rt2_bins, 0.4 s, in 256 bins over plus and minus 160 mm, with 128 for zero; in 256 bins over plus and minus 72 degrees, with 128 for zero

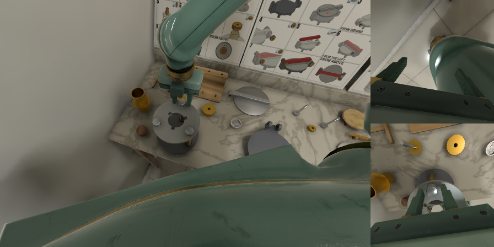R 390 -75 968, -1 0 -100, -50 -87 1, 38. L 118 235 468, 0 0 -100, 0 -100 0, 110. Base. Head -15 64. Camera 127 -16 1351, 42 -11 -90, -26 -97 0

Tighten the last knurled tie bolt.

0 128 128 128 128 128 128 178 128 128 128 128 128 128 0 128 128 128 128 128
